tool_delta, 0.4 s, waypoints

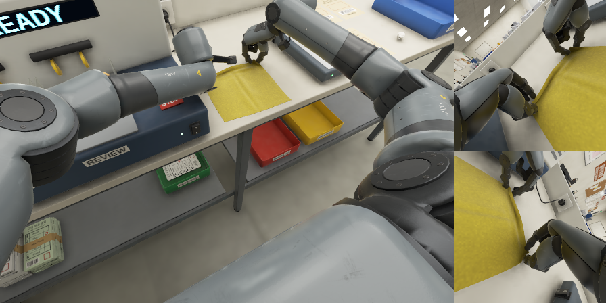R 92 453 684, 10 97 24, -93 0 37, 1, tips 15 34 123, 25 59 124, 6 43 72, -13 40 63. L -65 453 599, 0 99 17, 5 17 -98, 12, tips 17 -33 123, 25 -60 125, 6 -62 124, -13 -41 64. Head -28 56. Camera 1273, 0 83 56, 100 0 0

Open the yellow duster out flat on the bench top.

R482502453500500500511t502493500i501506500m500500503r500500503 L500488451500500500510t500506500i501494500m500496500r500501502 E501500
